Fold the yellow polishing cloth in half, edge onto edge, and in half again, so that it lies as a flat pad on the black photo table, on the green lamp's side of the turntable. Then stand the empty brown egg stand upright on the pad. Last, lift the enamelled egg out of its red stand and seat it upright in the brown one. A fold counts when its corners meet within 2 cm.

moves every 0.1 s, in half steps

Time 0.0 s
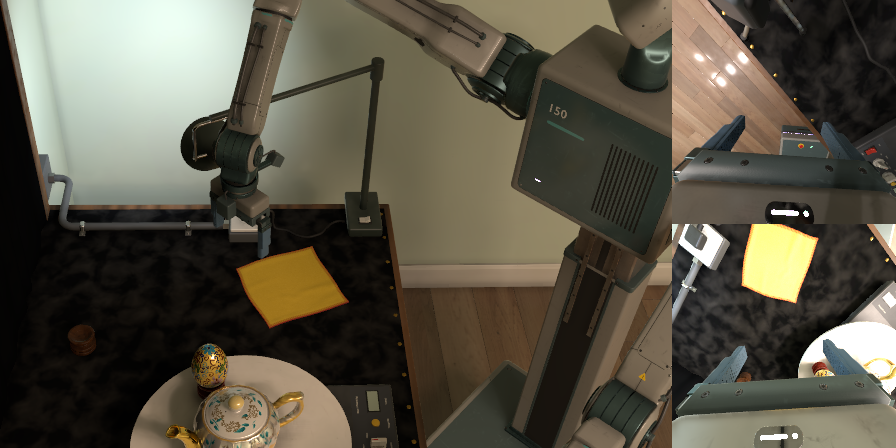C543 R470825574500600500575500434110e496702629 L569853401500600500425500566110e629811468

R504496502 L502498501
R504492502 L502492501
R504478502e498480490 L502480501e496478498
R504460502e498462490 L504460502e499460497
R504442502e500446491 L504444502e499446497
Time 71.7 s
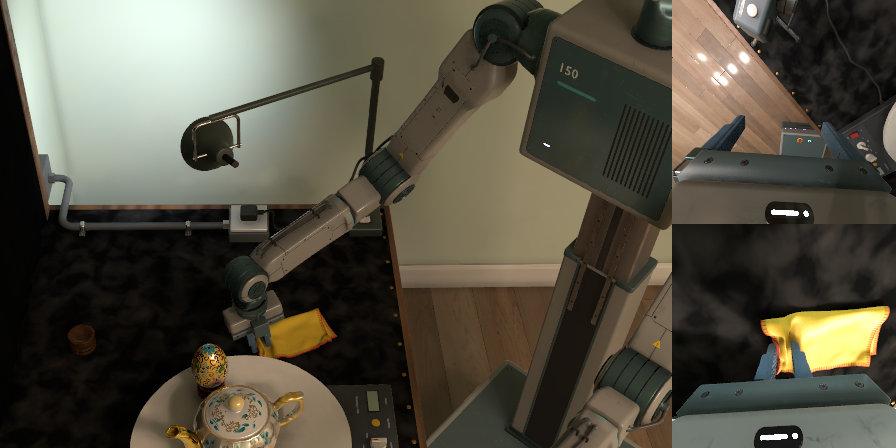C543 R481888560513599507589486544020e543812611 L569833401500600500425500566110e629791468

R500492500
R502476501
R504458500499500502516
R516452503497500505500
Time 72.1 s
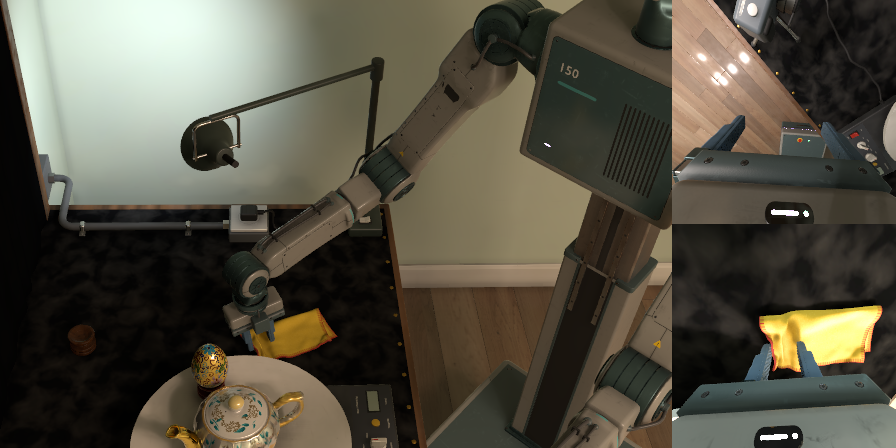C543 R481884560512599506589486544036e543812612 L569833401500600500425500566110e629791468

R531458503496500509520
R548472507493500510500
R554482507492500512520
R558488509491500514500
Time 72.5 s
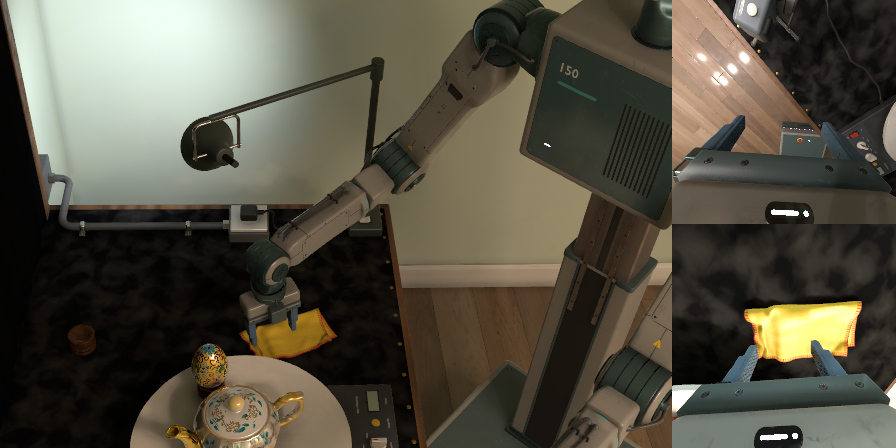C543 R488879561505600503589494544076e549813621 L569833401500600500425500566110e629791468

R556488508493500515500
R542492504
hold
hold
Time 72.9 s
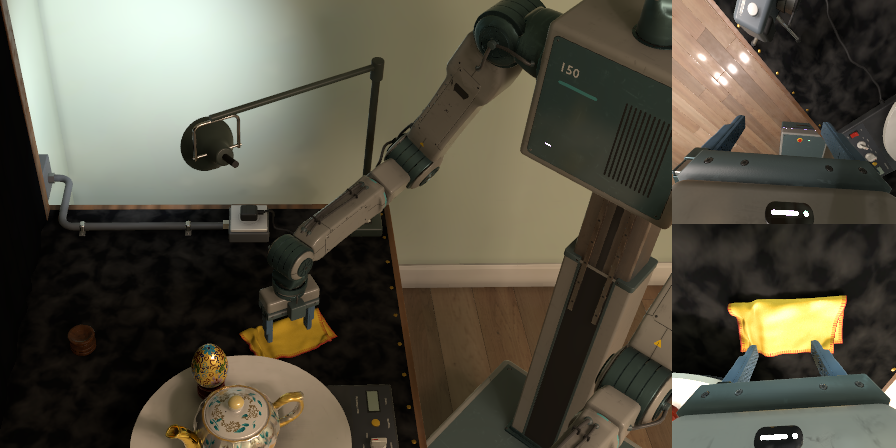C543 R495878561500600500590500544076e556814627 L569833401500600500425500566110e629791468

R502498501500500500500
hold
R501498503
R499514502
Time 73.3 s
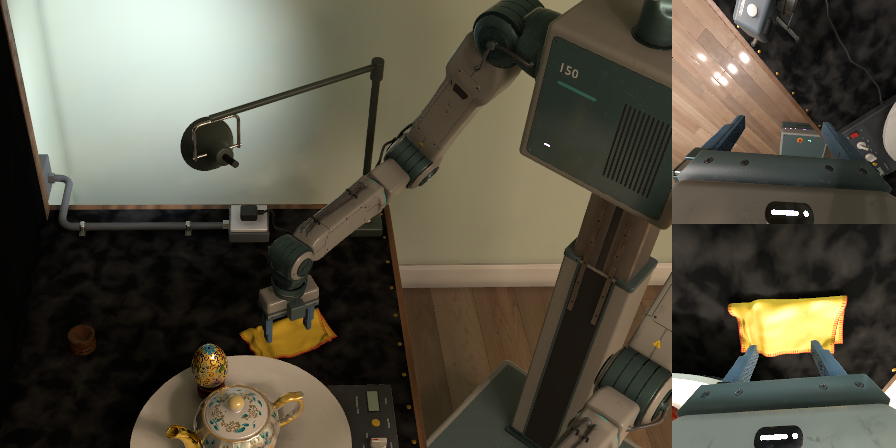C543 R494879561500600500590500544076e556814628 L569833401500600500425500566110e629791468

R496532500
R495542497
R495540497
R498534499
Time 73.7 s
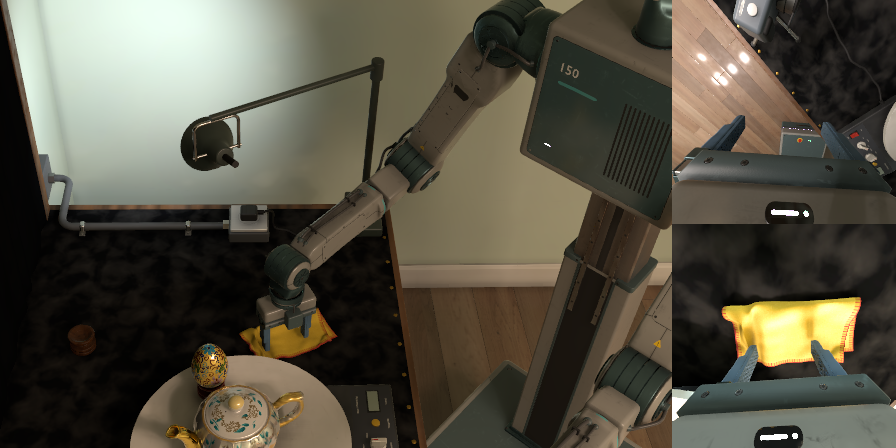C543 R493885561500600500590500544076e557815625 L569833401500600500425500566110e629791468

R500526500
R502516501
R502506501499500502504
hold
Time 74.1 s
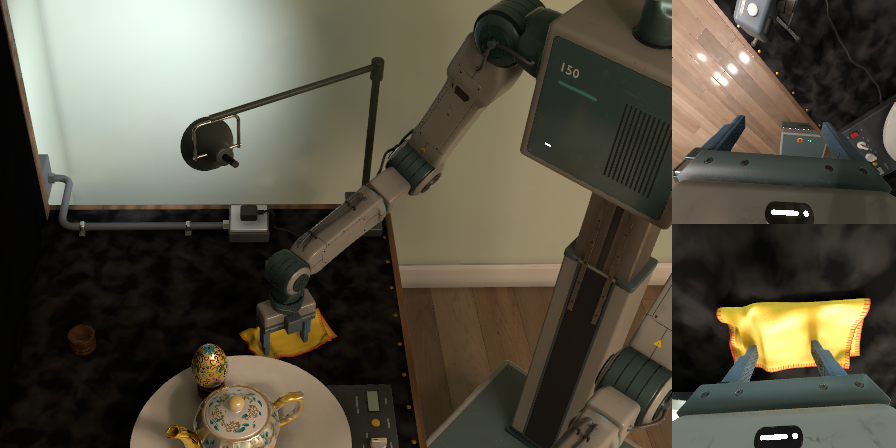C543 R493889561500600500590500545076e557816623 L569833401500600500425500566110e629791468

R504502502500500500507
hold
R504502502500498500504
R505502504
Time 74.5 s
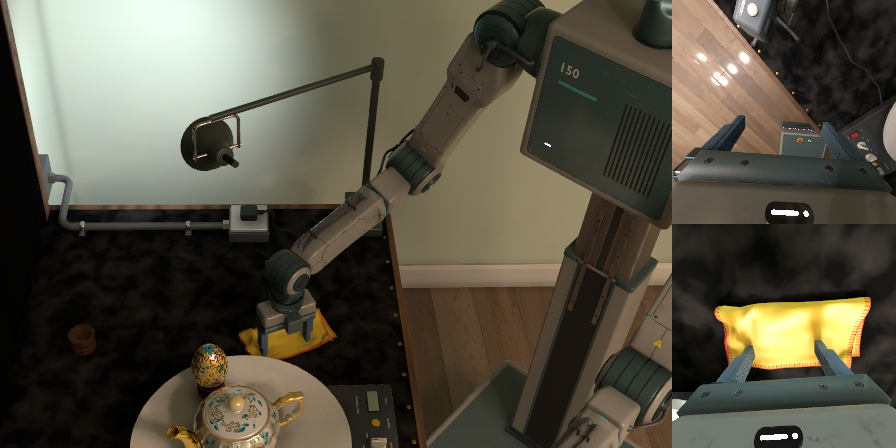C543 R493889561500600500589500545086e557816624 L569833401500600500425500566110e629791468

R506502505500496500504
R506502505500496500500
R506502507500496500500
R507502508500496500500
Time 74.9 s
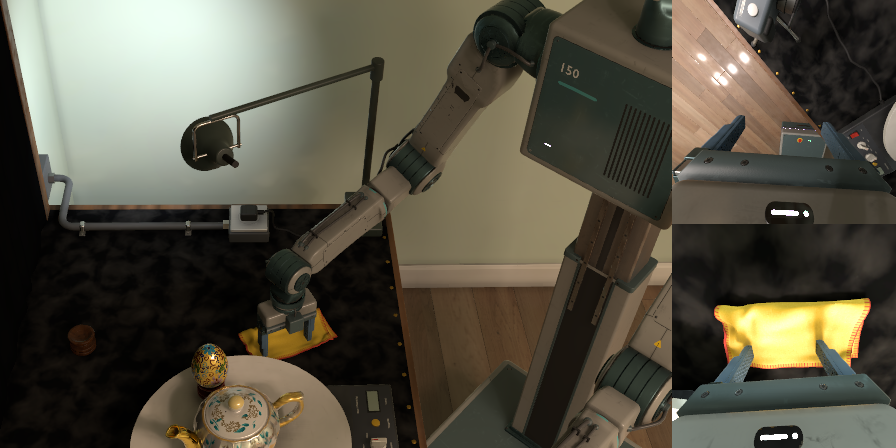C543 R494889561500600500588501547089e557816624 L569833401500600500425500566110e629791468

R507502508500496500500
R507502508500496500500
hold
hold
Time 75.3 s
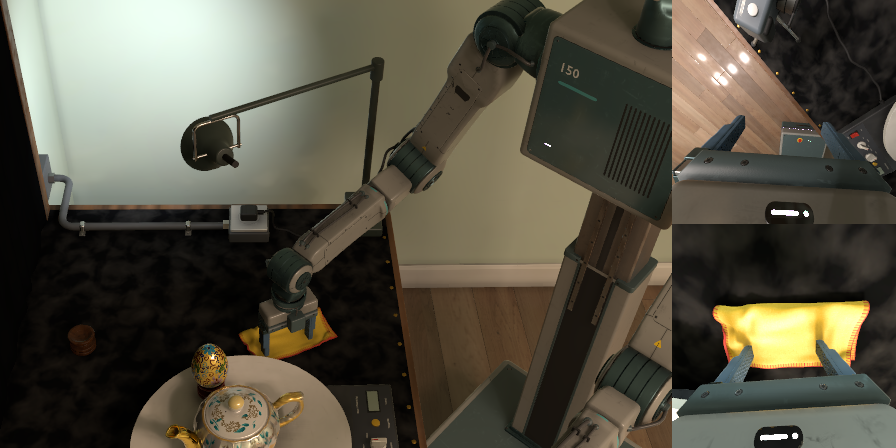C543 R494889562500600499587501549089e558816625 L569833401500600500425500566110e629791468

hold
R506502507
R507502510
R508502512
R508498512
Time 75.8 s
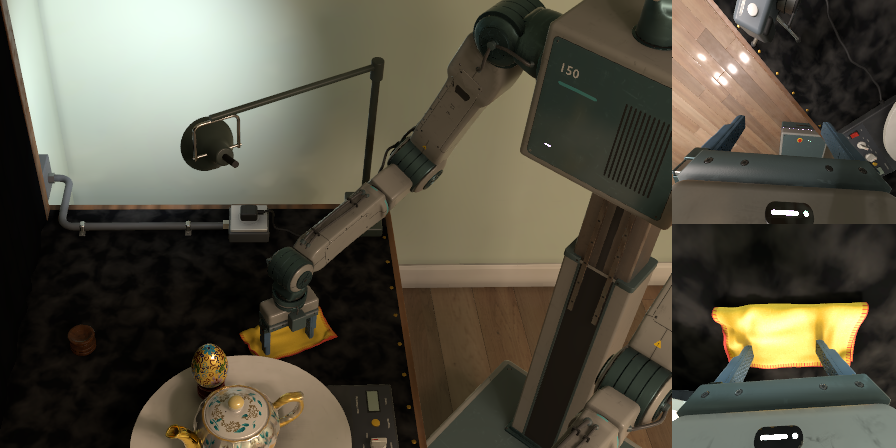C543 R495889563500600499587501549089e558815626 L569833401500600500425500566110e629791468

R507480510
R500460504500500500497
R484448492
R464450483500502500500
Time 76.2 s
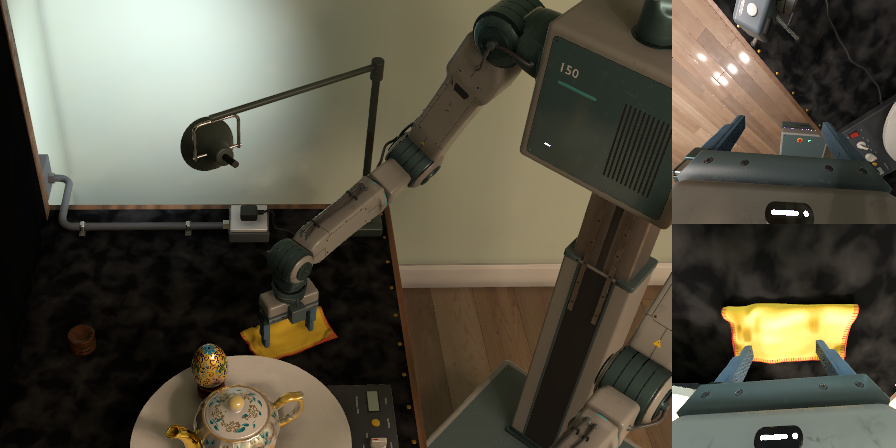C543 R494883563500600499587501548090e557815628 L569833401500600500425500566110e629791468

R446460473500504500500
R438468467500506500497
R434474465500506500500
R438476467500506500497
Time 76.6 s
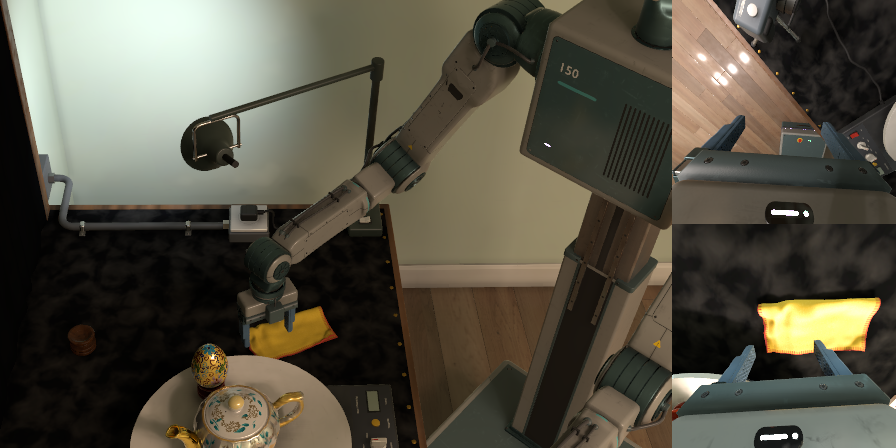C543 R484878558500600499589500546084e549813622 L569833401500600500425500566110e629791468

R457482478
R478488490500502500497
R496494498
R502496501501500503497
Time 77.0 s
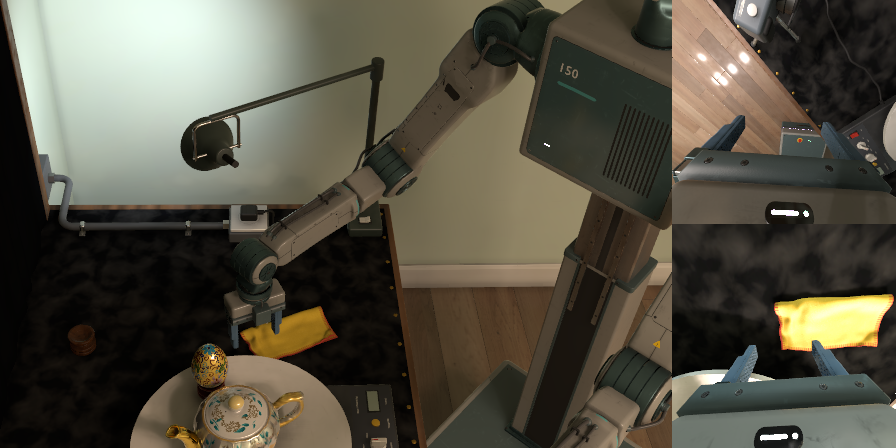C543 R478876555500600500590500544075e544812617 L569833401500600500425500566110e629791468

hold
R502498501500500500497
hold
R502498501500500500497
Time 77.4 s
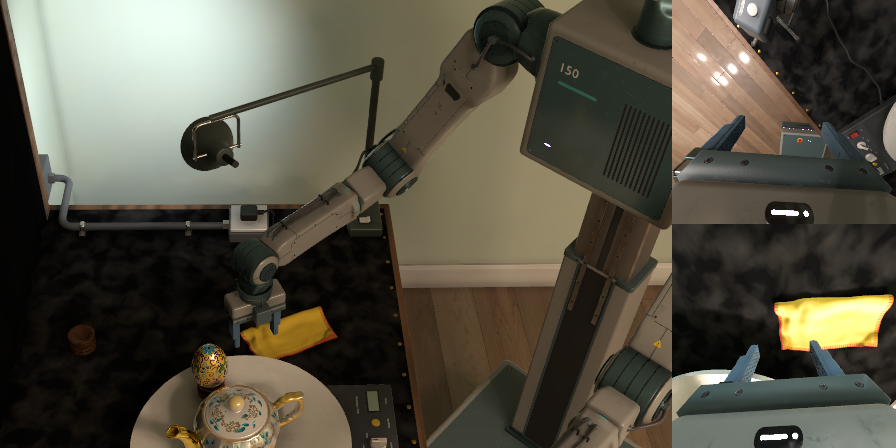C543 R478876555500600500590500544069e545812617 L569833401500600500425500566110e629791468

hold
R504496502500500500497
hold
R502496501500500500497
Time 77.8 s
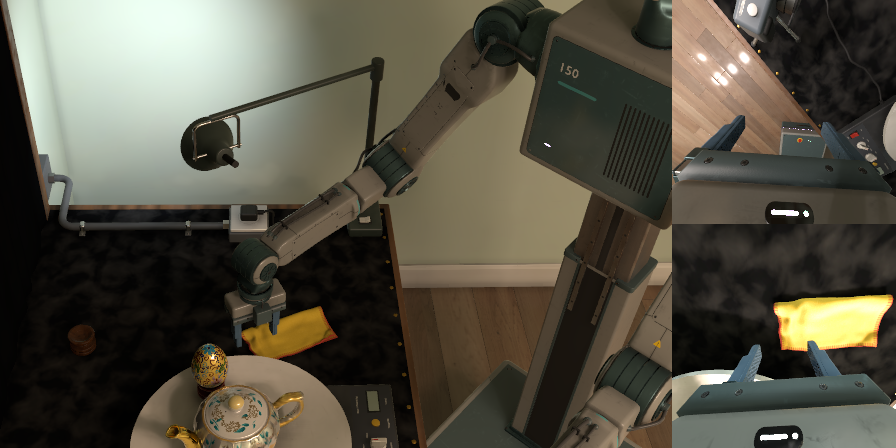C543 R478876556500600500590500544066e545812617 L569833401500600500425500566110e629791468

hold
R503498499499500502497
R503498499
R503498499500500500497
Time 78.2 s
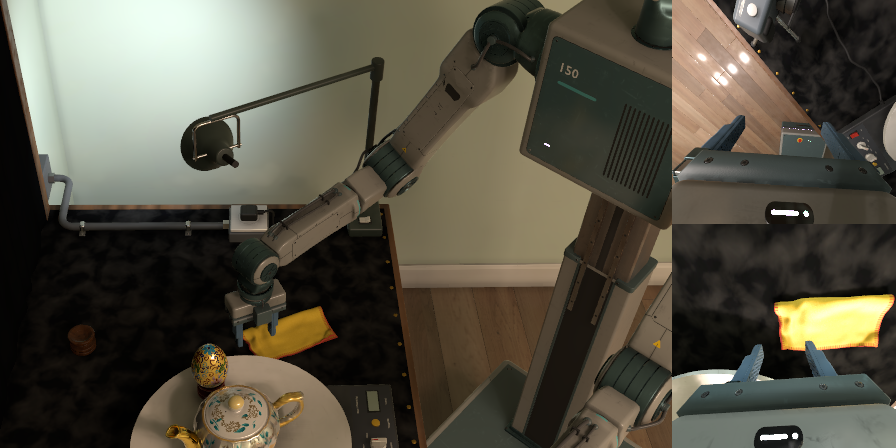C543 R478876555500600500590501544060e545812617 L569833401500600500425500566110e629791468

R502496501
R502496501500500500497
hold
R502496501500500500497
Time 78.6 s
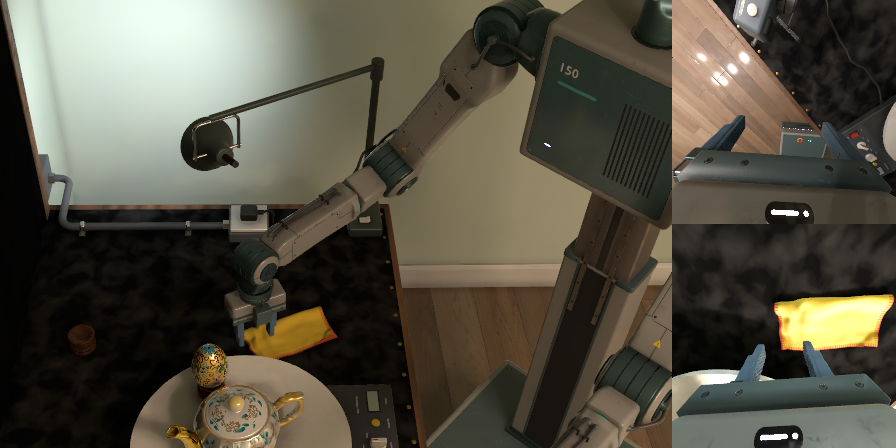C543 R478876555500600500590500544051e545812617 L569833401500600500425500566110e629791468

hold
R502496501500500500497
hold
R502498501500500500497
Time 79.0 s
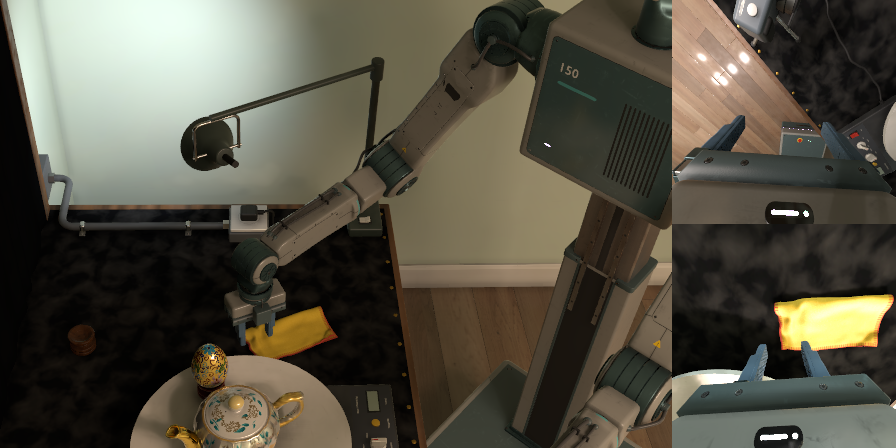C543 R478876555500600500590500544048e545812617 L569833401500600500425500566110e629791468

hold
R502498501500500500497
hold
R503496499499500502497
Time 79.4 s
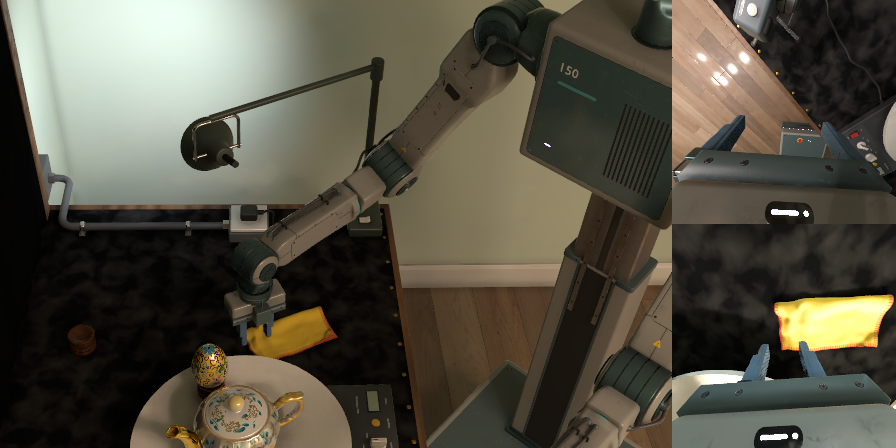C543 R478876555500600500590500545042e545812617 L569833401500600500425500566110e629791468

hold
R504498502500500500497
R501516507502500496500
R498538514503500493500
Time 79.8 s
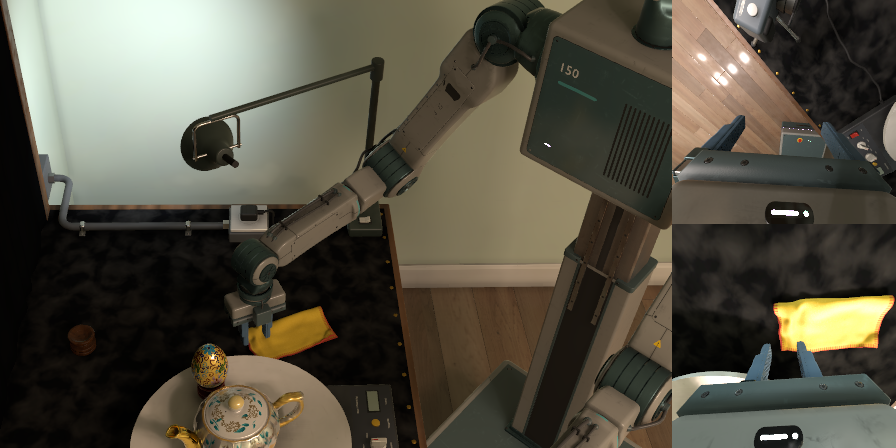C543 R478878556501600500590499545036e545812617 L569833401500600500425500566110e629791468

R497552516506500492500
R499552513505500494500
R499544506503500495500
R503534503501500498500
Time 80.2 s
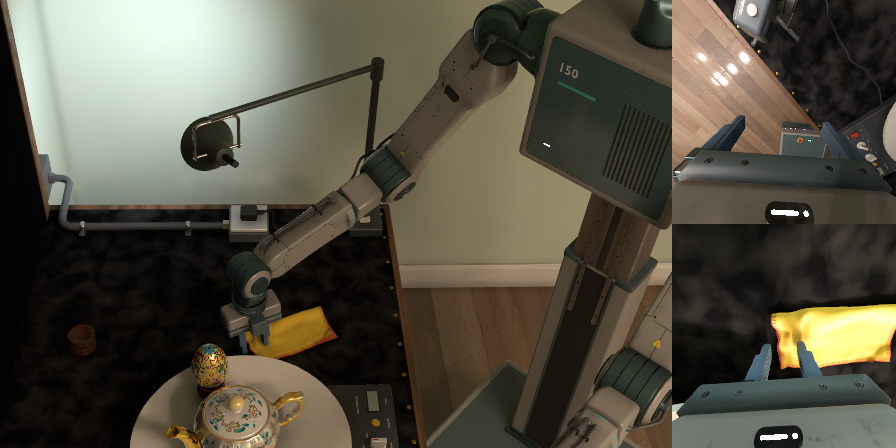C543 R478886558505600503589494544036e544812613 L569833401500600500425500566110e629791468

R501520503
hold
R502502501500500500497
hold
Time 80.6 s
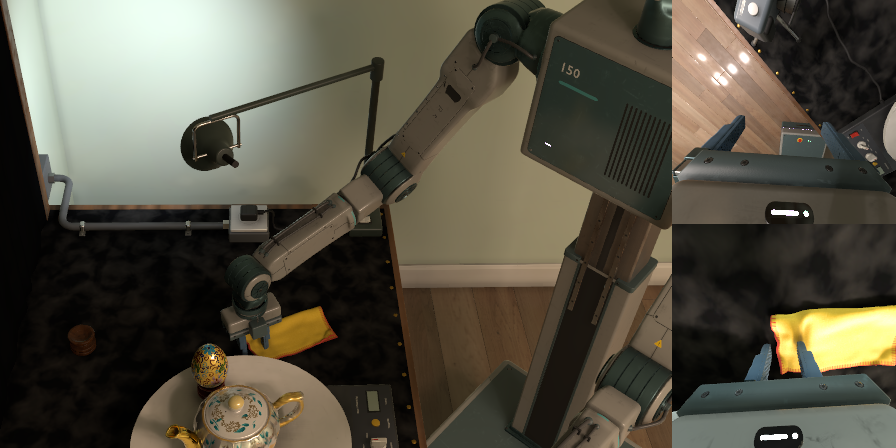C543 R478889558505600502589494544036e543812612 L569833401500600500425500566110e629791468

hold
hold
hold
R504502502500500500497
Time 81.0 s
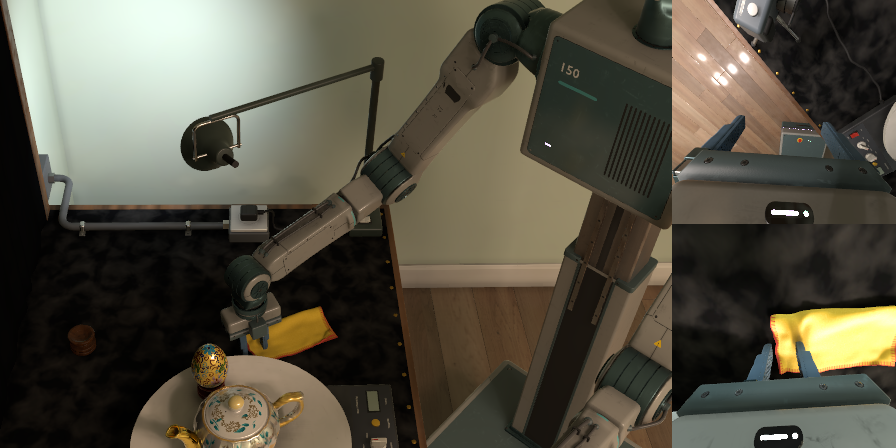C543 R477889558505600503589494544030e543812612 L569833401500600500425500566110e629791468

R505502503501500498500
R506500505501500498497
R508500506
R508500506501500498497
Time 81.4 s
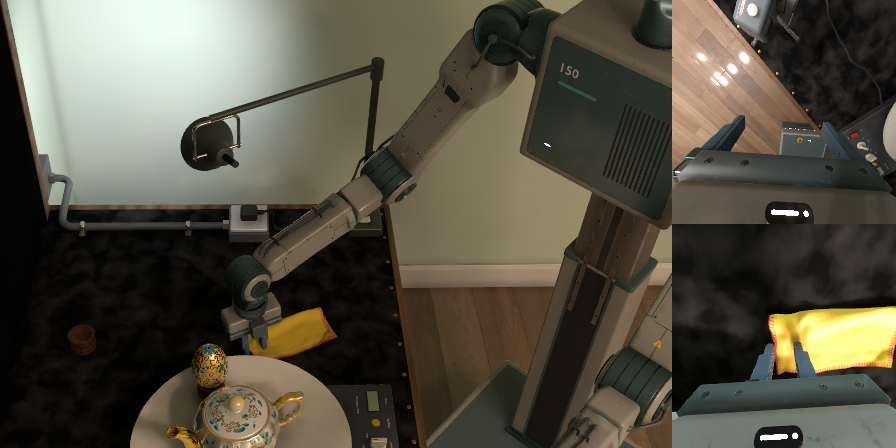C543 R478889558506600503589494545024e544812612 L569833401500600500425500566110e629791468

R511500505502500496500
R509500504502500496497
R509500504502500496500
R509500504502500496497
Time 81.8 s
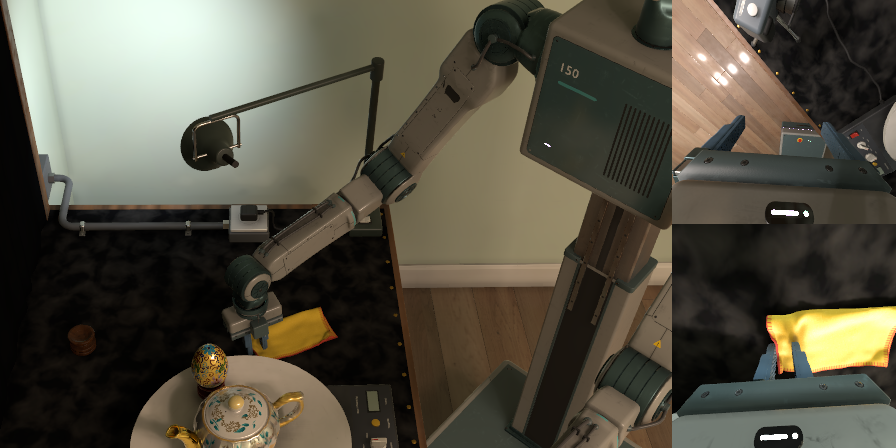C543 R479889559507600503589492545021e544812612 L569833401500600500425500566110e629791468

R509500504503500495500
R509500504503500495497
R509502504503500495500
R509502504503500495497
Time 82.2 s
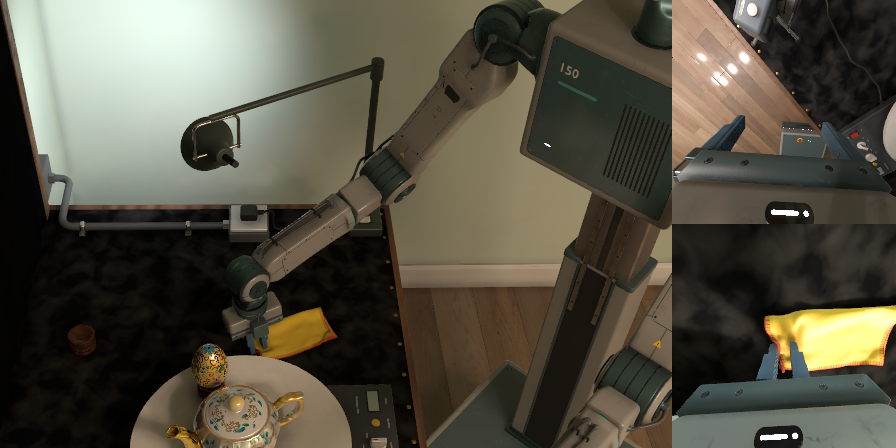C543 R479889559510599505589489544013e543812612 L569833401500600500425500566110e629791468

R511502505503500495500
R510502507503500495497
R510502507
R508502506502500496497
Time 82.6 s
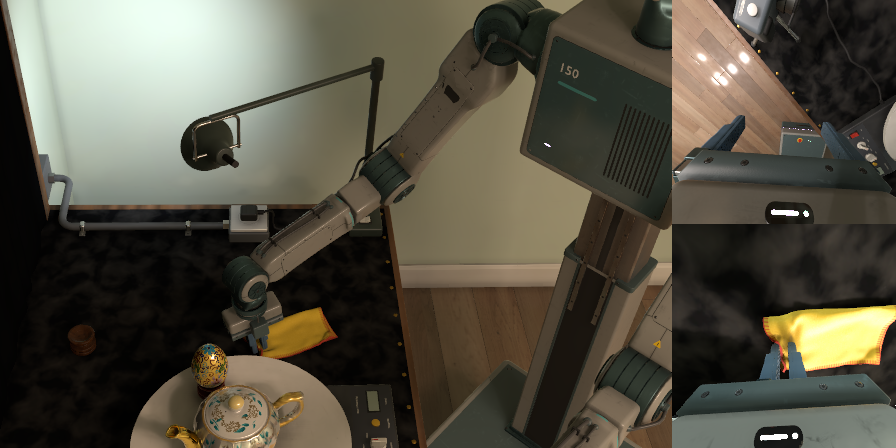C543 R480889559511599505589487544011e543812611 L569833401500600500425500566110e629791468

hold
R507502503501500498497
R505502503
hold
hold
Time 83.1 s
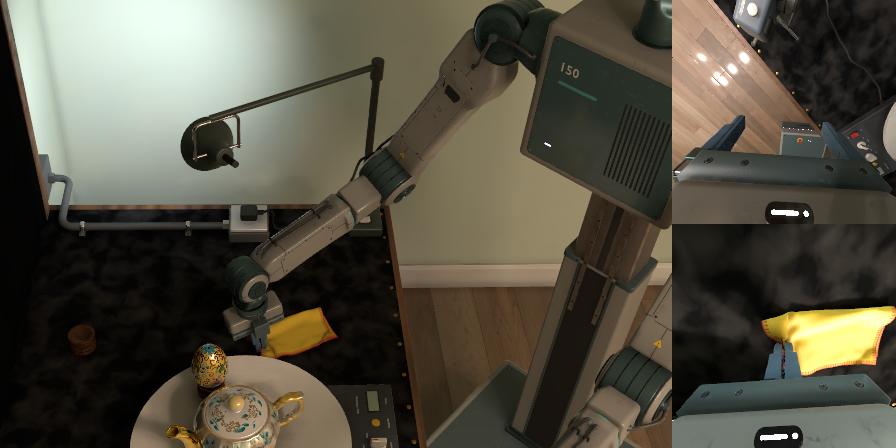C543 R481889560512599506589486544002e543812611 L569833401500600500425500566110e629791468

R511484505
R518466508500500500507
R525450514
R528444515
